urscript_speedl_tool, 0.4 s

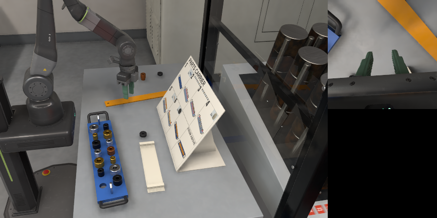R -143 723 1133, 0 100 -1, 41 1 91, 39. Base. Camera 824, 1 58 82, 100 -2 0

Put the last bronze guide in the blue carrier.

speedl(in_tool([0.065, 0.230, 0.000, -0.01, -0.01, -0.02]), a=5)
rq_move(165)
set_base([0.000, 0.000, 0.000])
